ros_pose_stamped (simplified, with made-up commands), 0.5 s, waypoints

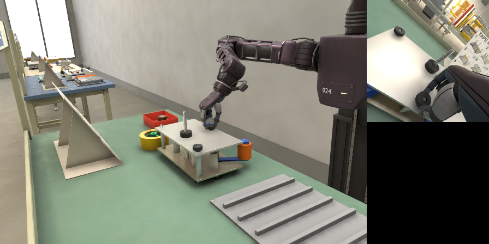R 465 -207 123, 0 0 -100, 99 -12 0, 11, tips 9 23 104, 14 56 105, 6 38 53, -8 34 48, -18 34 44. Base. Camera 968 614 445, -42 -86 -30, -89 46 -7
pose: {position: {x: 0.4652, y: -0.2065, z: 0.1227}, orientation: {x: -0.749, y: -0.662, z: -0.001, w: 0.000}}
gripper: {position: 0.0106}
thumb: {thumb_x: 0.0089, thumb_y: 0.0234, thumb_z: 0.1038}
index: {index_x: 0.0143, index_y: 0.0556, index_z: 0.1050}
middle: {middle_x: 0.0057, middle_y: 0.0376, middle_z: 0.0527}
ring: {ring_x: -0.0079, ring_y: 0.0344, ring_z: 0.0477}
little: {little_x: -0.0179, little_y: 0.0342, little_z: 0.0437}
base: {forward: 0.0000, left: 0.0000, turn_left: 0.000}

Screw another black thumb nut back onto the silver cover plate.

pose: {position: {x: 0.4664, y: -0.2066, z: 0.1228}, orientation: {x: -0.895, y: -0.446, z: -0.001, w: 0.001}}
gripper: {position: 0.0000}
thumb: {thumb_x: 0.0209, thumb_y: 0.0551, thumb_z: 0.0886}
index: {index_x: 0.0182, index_y: 0.0257, index_z: 0.0910}
middle: {middle_x: 0.0058, middle_y: 0.0377, middle_z: 0.0525}
ring: {ring_x: -0.0089, ring_y: 0.0353, ring_z: 0.0469}
little: {little_x: -0.0177, little_y: 0.0343, little_z: 0.0437}
base: {forward: -0.0001, left: 0.0000, turn_left: 0.000}
